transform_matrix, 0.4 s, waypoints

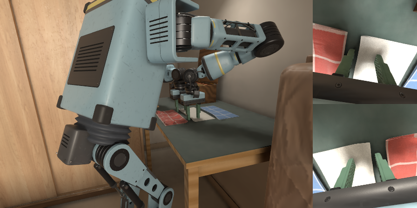R 291 -171 796, 3 -2 -100, -82 57 -3, 42. L 385 -37 795, 3 -2 -100, 82 -57 4, 42. Base. Camera -419 -574 1073, 71 66 -24, 67 -74 -6
right matrix: -0.566 -0.824 0.027 0.291 -0.825 0.565 -0.022 -0.171 0.003 -0.035 -0.999 0.796; gripper: 0.042
left matrix: 0.566 0.824 0.029 0.385 0.824 -0.566 -0.020 -0.037 0.000 0.035 -0.999 0.795; gripper: 0.042
base: 0.000 0.000 0.000

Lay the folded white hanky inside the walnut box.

right matrix: -0.566 -0.824 0.028 0.293 -0.825 0.565 -0.022 -0.172 0.002 -0.036 -0.999 0.791; gripper: 0.037
left matrix: 0.566 0.824 0.028 0.386 0.825 -0.565 -0.020 -0.038 -0.001 0.035 -0.999 0.789; gripper: 0.037
